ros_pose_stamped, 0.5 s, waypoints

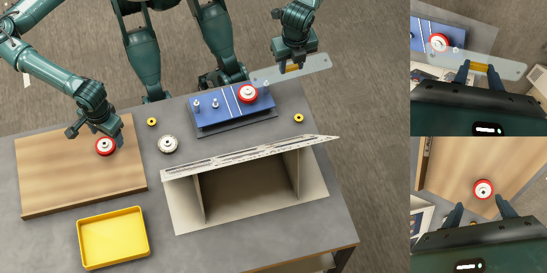R 445 -350 79, 0 1 -100, -82 -58 0, 73. L 491 169 159, 0 0 -100, 11 99 0, 39. Base. Camera 1282 -344 1533, -44 14 -88, 38 92 -4
right_pose: {position: {x: 0.4454, y: -0.3496, z: 0.0791}, orientation: {x: -0.889, y: 0.459, z: 0.001, w: 0.003}}
right_gripper: {position: 0.0729}
left_pose: {position: {x: 0.4907, y: 0.1690, z: 0.1591}, orientation: {x: 0.054, y: 0.999, z: -0.001, w: 0.000}}
left_gripper: {position: 0.0391}
base: {forward: 0.0000, left: 0.0000, turn_left: 0.000}

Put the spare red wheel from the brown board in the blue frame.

right_pose: {position: {x: 0.4403, y: -0.3645, z: 0.0633}, orientation: {x: -0.889, y: 0.459, z: 0.001, w: 0.001}}
left_pose: {position: {x: 0.4907, y: 0.1690, z: 0.1593}, orientation: {x: 0.054, y: 0.999, z: -0.001, w: 0.000}}
left_gripper: {position: 0.0218}
base: {forward: 0.0000, left: 0.0001, turn_left: 0.000}
